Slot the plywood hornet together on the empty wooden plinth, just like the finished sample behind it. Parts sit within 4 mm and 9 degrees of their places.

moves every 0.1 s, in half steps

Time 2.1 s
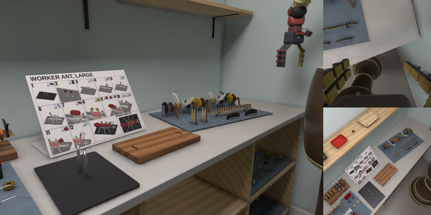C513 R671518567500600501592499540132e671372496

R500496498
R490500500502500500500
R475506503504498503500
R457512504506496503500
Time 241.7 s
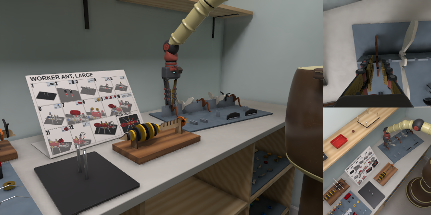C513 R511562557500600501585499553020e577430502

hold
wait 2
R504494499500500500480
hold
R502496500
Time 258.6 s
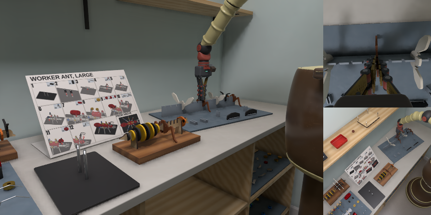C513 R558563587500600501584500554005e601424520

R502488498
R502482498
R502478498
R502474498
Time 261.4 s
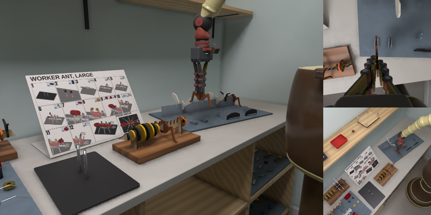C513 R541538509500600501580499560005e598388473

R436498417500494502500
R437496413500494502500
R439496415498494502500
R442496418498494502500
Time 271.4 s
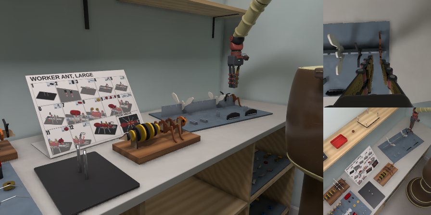C513 R613549617500600500584500554020e632420532

R507516518
R502518513
R500520510502502500500
R501518506
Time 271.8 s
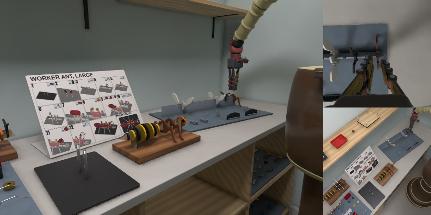C513 R613553620500600500584500553020e633425534

R502512502
R502508500
R500504498
R500502498
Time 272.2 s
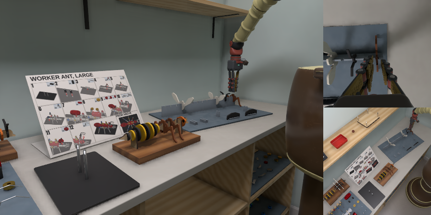C513 R613556621500600501585500553020e633427535

hold
R500498498
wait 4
R499496496
hold
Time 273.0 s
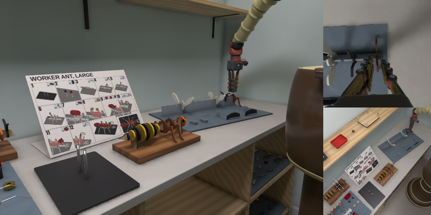C513 R613556621500600501585500553020e632428535

hold
hold
R501498496
R501500496
R501504496
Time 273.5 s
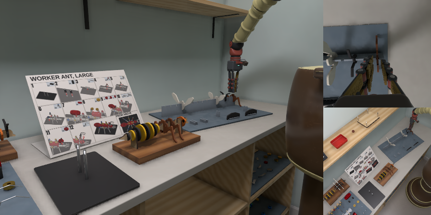C513 R613556621500600501585500553020e632428535

R500506498
R502510498
R502510498
R503510496
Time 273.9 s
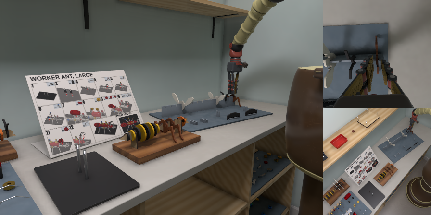C513 R613559621500600501585500553020e632430536

R503508496
R502508498
R500508498
R498506498
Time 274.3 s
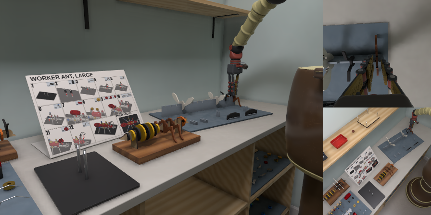C513 R613562621500600501585500553020e632431536

R498502498
R500500500
hold
R500498498
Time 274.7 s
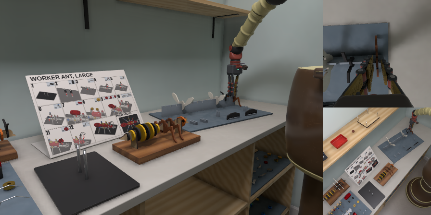C513 R613562621500600501585500553020e632432537

hold
hold
R500496498500500498480
hold
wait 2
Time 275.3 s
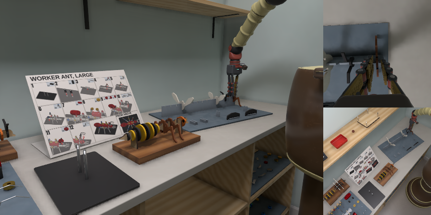C513 R613562621501600501585499553020e632432537

hold
hold
hold
hold
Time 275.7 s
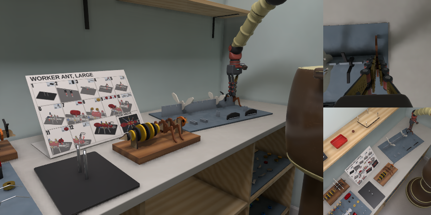C513 R613562621501600501585499553006e632432537

hold
hold
hold
hold
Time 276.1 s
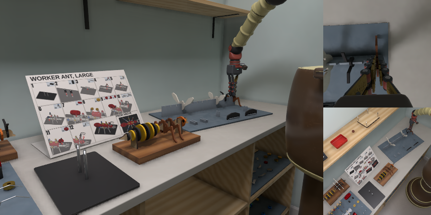C513 R613562621501600501585499553005e632432537

R500492498
R500486498
R501480496
R501478496
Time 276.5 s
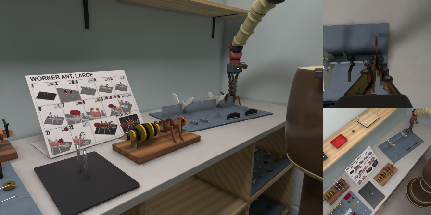C513 R613560621501600501585499553005e632431536

R501474496
R500472498
R500468498
R502464498
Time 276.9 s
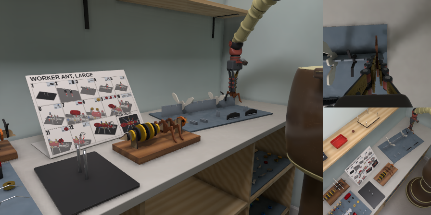C513 R613555621501600501585499553005e632428535

R502450498
R500438498
R498430498
R498432498
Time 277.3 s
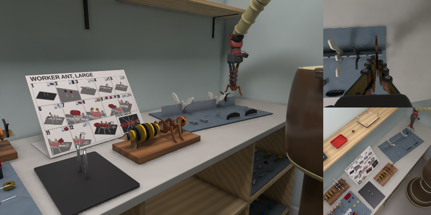C513 R613543621501600501585499553005e633420532

R497432493
R493434482
R482448456
R471470425
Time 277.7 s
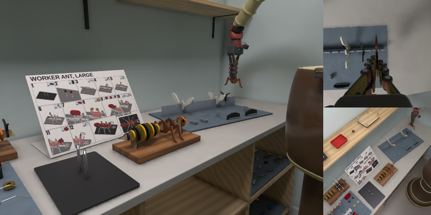C513 R610532615500600501585499553005e632411527

R465490406
R463500402
R461506403
R459506403
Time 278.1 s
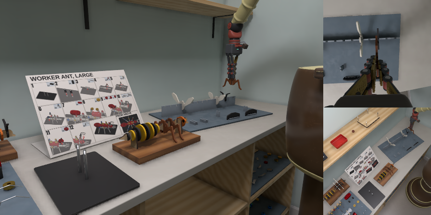C513 R602532596501600502585498553005e629400516

R460502401
R462498397
R464500398
R464504400
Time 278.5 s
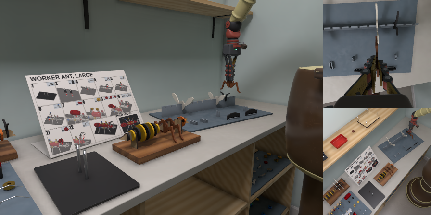C513 R594533575501600502585498553005e625393505

R459504403
R456502406
R454502408498498502500
R451504412
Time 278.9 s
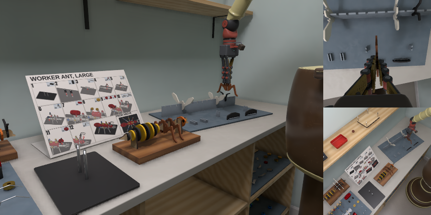C513 R584535555501600502584498554005e621388495

R448502411498498502500
R444500408500498502500
R444498410500496502500
R443494414498496502500
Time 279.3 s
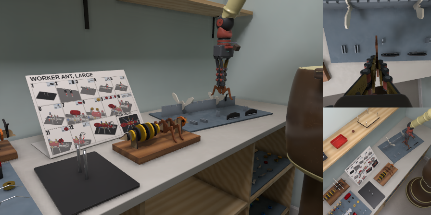C513 R572535537501600502583498556005e615385486

R440496418498494502500
R438500419498494502500
R436502419498494502500
R434502416498494502500
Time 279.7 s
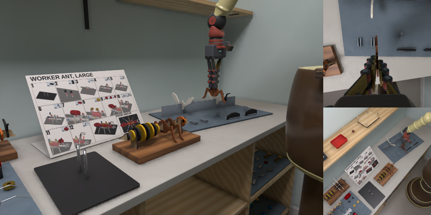C513 R558536520501600501581499559005e609384478

R432502418500494502500
R431502422500494502500
R429500424498494502500
R431498422
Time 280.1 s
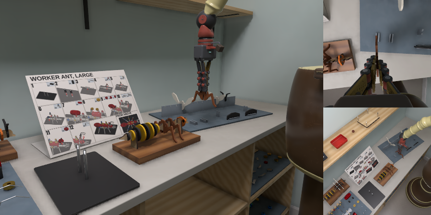C513 R544537504501600502578498562005e601385471

R433500424498496502500
R436502427500494502500
R434500427500494502500
R431496424498494502500
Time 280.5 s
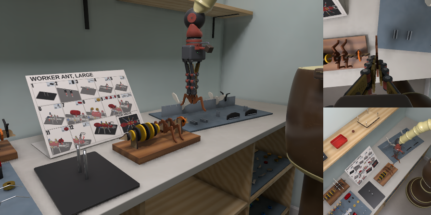C513 R530537488501600502576498565005e594387463

R429496422498494502500
R429498424498494502500
R446502441
R466508463500496502500
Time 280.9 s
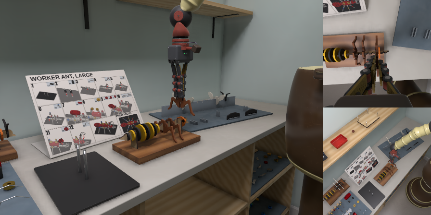C513 R517538474501600501574498567005e586391456

R483514483
R489518492
R495522495
R499524496
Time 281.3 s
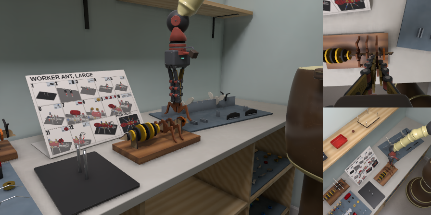C513 R514543473500600501573499568005e582394456

R501522496500500500500
R500518498
R500512498
R502508498
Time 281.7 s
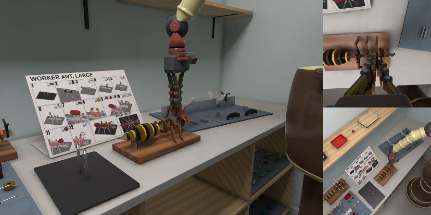C513 R514547472501600501573499568005e580397456

R502506498
hold
R502500498
hold
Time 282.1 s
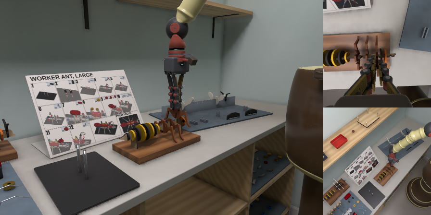C513 R514548472500600501573499568005e579398456

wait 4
R504496501
R506496501
hold
hold
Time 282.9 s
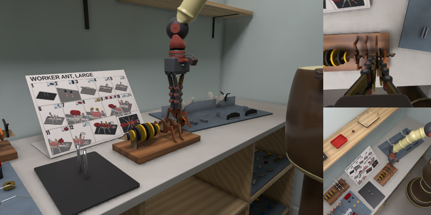C513 R514548473500600501573499568005e579398456

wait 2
R502498500
R502500502
hold
R502502500
